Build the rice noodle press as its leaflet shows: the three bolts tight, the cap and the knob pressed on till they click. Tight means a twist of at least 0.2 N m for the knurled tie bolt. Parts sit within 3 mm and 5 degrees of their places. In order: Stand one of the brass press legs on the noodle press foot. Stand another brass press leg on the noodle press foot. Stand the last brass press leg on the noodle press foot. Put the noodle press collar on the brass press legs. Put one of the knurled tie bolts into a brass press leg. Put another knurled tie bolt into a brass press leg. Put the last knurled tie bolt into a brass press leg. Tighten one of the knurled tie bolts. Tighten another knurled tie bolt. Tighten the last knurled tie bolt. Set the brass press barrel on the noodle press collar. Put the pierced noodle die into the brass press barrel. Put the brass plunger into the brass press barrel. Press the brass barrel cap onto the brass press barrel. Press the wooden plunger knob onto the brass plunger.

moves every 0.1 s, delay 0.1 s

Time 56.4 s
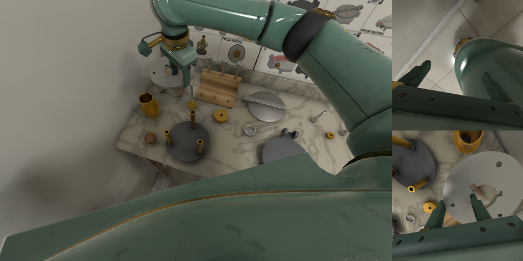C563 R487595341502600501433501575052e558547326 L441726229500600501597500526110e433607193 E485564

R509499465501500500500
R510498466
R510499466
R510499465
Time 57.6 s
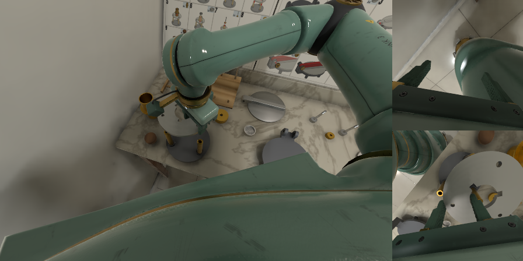C563 R499595299502600503434500575052e565543326 L441726229500600501597500526110e433607193 E485564

R503510489
R501509495
hold
R500500500
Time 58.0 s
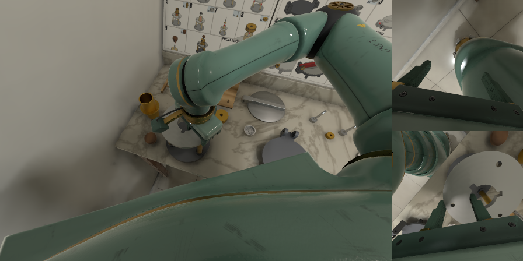C563 R500600293503600502434500575052e564545326 L441726229500600501597500526110e433607193 E485564

hold
hold
R500500499
R499502498
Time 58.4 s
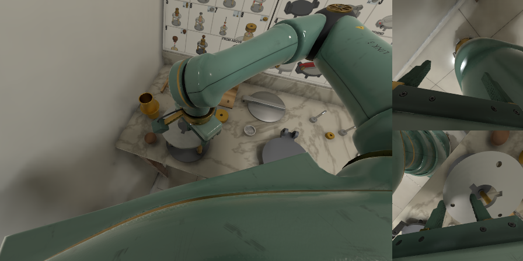C563 R500600293502600502434500575052e564546326 L441726229500600501597500526110e433607193 E485564

R499503498
R499503498
R500502499
R500502499e500507499
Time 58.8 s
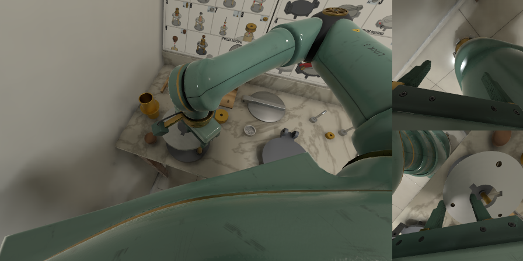C563 R500602293502600502434500575052e564547326 L441726229500600501597500526110e433607193 E485564

Re501506499
hold
hold
hold
hold
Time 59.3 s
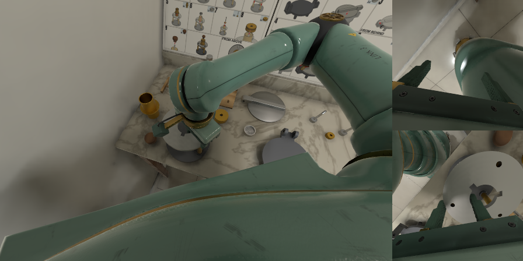C563 R500603293502600502434500575052e564549325 L441726229500600501597500526110e433607193 E485564

R500498499
hold
R500499498
R500500499
hold
R500500500
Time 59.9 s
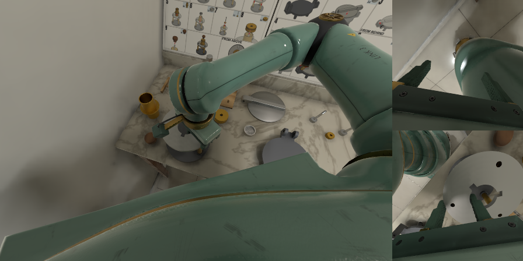C563 R500603292502600502434500575052e564549325 L441726229500600501597500526110e433607193 E485564

R500500500
hold
R500500500
hold
hold
R500498500
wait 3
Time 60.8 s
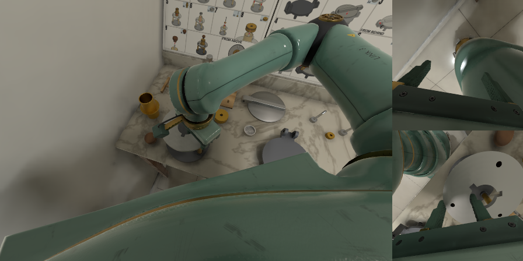C563 R500603292503600502434500575052e564549325 L441725229500600501597500526110e433607193 E485564

R500500500500500500514
R500500500500500500505
hold
hold
R500500499500500500511
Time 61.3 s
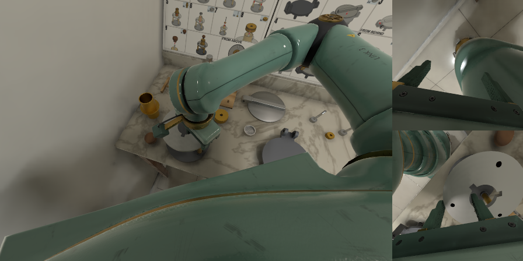C563 R500603292503600502434500575057e564549325 L441726229500600501597500526110e433607193 E485564

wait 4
R500499500
hold
hold
hold
R501496500
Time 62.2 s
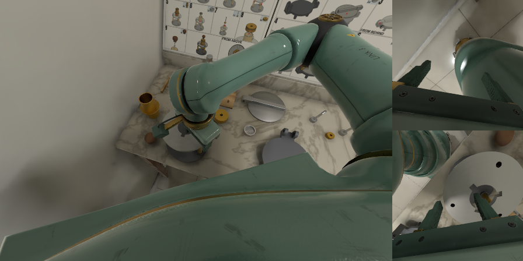C563 R500603292503600502434500575068e564549325 L441726229500600501597500526110e433607193 E485564

R501490499
R500481500
R501475504
R507477515500502500500
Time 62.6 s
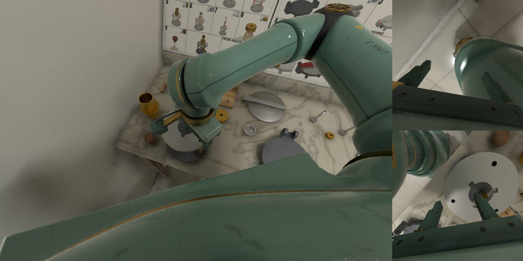C563 R500598292502600502434500575068e564546326 L441726229500600501597500526110e433607193 E485564

R514484526500505500474
R518492534500509500500
R519497536500511500500e533503493
R519499538500512500500
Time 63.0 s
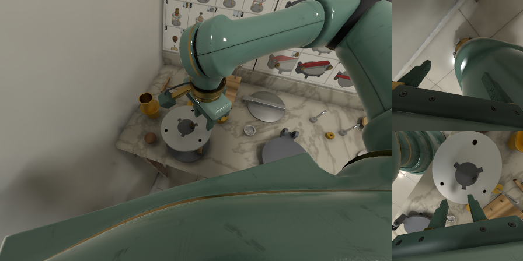C563 R506592304502600501441500581042e573539326 L441726229500600501597500526110e432607193 E485564

R521500539500512500500
R523500539500512500500
R523499538500512500500
R521499537500512500500
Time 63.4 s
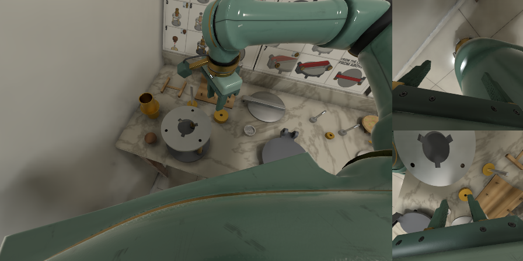C563 R516592322502600500458501591042e588541321 L441726229500600501597500526110e433607193 E485564

R520499537500512500500
R519500537500512500500
R519500538500512500500
R520499539500512500500
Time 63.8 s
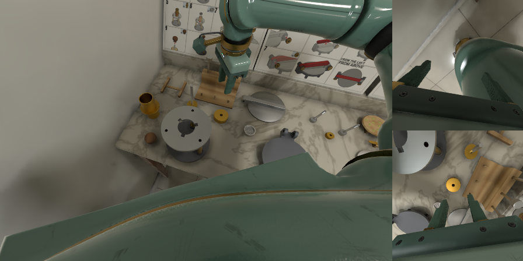C563 R523592336502600499472502596042e593541319 L441726229500600501597500526110e433607193 E485564

R520499539500512500500
R521500539501512500500
R520500538501511500500
R520499537500508500500
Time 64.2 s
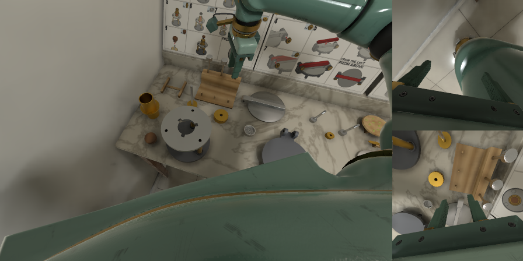C563 R531592352501600498489502599042e595540318 L441726229500600501597500526110e433607193 E485564

R519499537500506500500
R516502532
R513505525
R507508515
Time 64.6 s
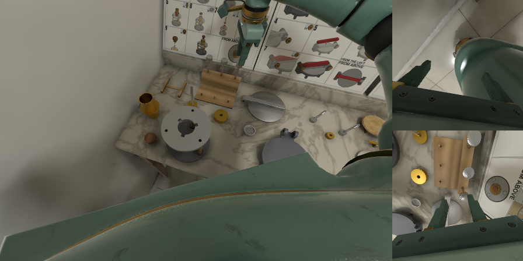C563 R539592367501600497497503600042e594541319 L441726229500600501597500526110e433607193 E485564

R502509506
R500507501
hold
hold
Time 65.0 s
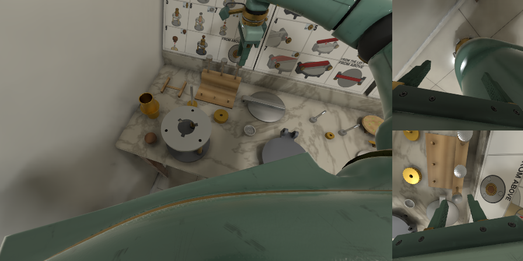C563 R540596370501600498497502600042e592543319 L441726229500600501597500526110e433607193 E485564

hold
R500505500
R500511499
R500514499
R501512499
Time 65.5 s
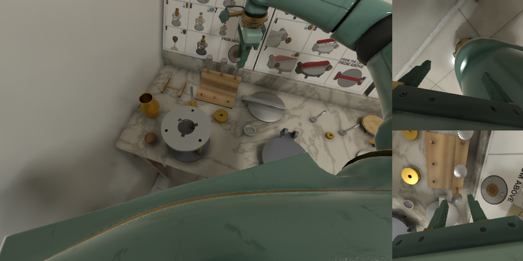C563 R540598370501600498497502600042e592544319 L441726229500600501597500526110e433607193 E485564

R501507499
hold
hold
R500500500500500500492
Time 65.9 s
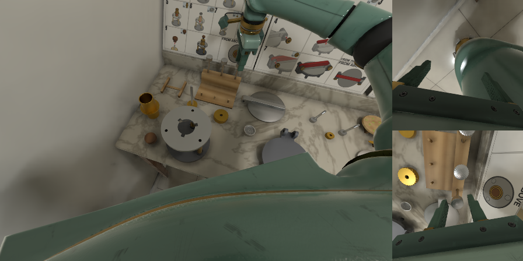C563 R540601369501600498496502600042e593546318 L441726229500600501597500526110e433607193 E485564

hold
R500500500500500500496
R500499499
R500499499500500500492
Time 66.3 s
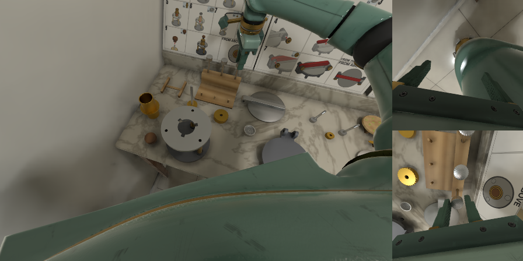C563 R541601369501600498496502600030e593546318 L441726229500600501597500526110e433607193 E485564

hold
R500499500500500500492
hold
R500499500501500500492
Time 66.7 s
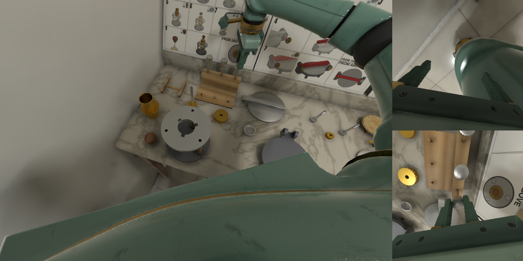C563 R541601369501600498496502600024e593546318 L441726229500600501597500526110e433607193 E485564

hold
R500500499
hold
hold
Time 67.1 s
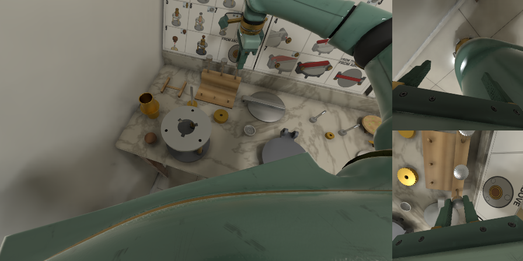C563 R540601369501600499497501600024e593546318 L441726229500600501597500526110e433607193 E485564

R500497500
R500495500
R499491500
R499487500
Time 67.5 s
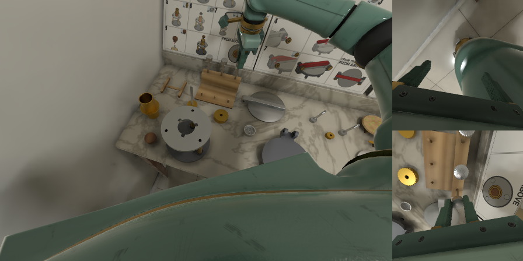C563 R540601369501600499497501600024e593545318 L441726229500600501597500526110e433607193 E485564

R500483499
R501481499
R500480499
R500481499
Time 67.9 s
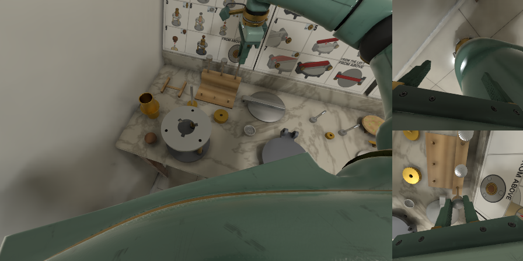C563 R540594369501600499497501600024e593542319 L441726229500600501597500526110e433607193 E485564

R500481500
R500481500
R499483500
R500485500
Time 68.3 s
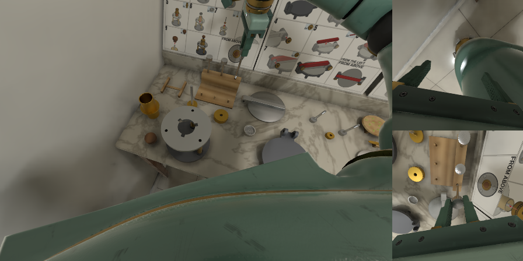C563 R540586369501600499496501600024e593538319 L441726229500600501597500526110e433607193 E485564

R500488500
R500492500
hold
R500498499
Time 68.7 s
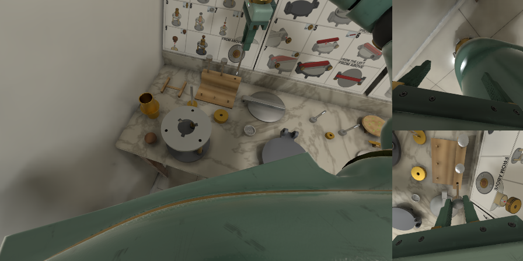C563 R540582369501600499496501600024e593536319 L441726229500600501597500526110e433607193 E485564

hold
hold
R498497497
R496493494
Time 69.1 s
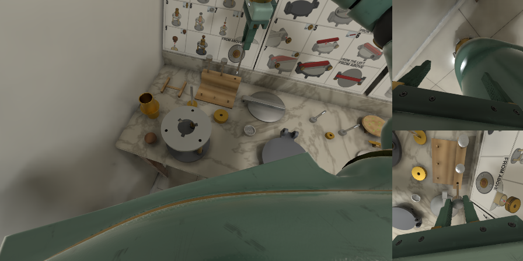C563 R540581369501600499496501600024e593535319 L441726229500600501597500526110e433607193 E485564

R493488489
R490484484
R486480479
R482477476
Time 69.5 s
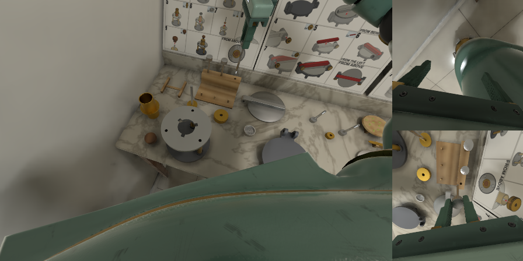C563 R537576364501600499497501600024e594531319 L441726229500600501597500526110e433607193 E485564

R479479473499500500500
R477483471
R475488470
R473492469
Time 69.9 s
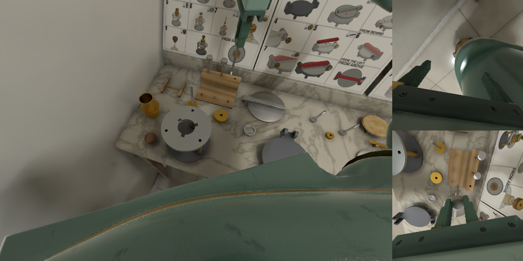C563 R530569354501600499497501600024e592527319 L441726229500600501597500526110e433607193 E485564

R472496469
R473498470
R473498470e484497506
R472498470
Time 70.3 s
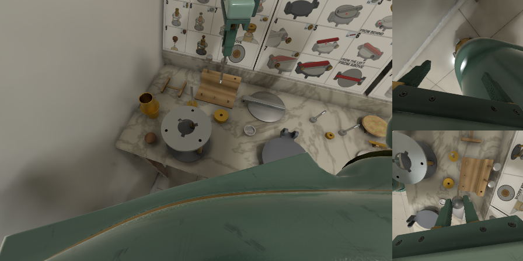C563 R517567340502600499497501600024e586522322 L441726229500600501597500526110e433607193 E485564

R472498470
R473497471
R474497470
R474499470
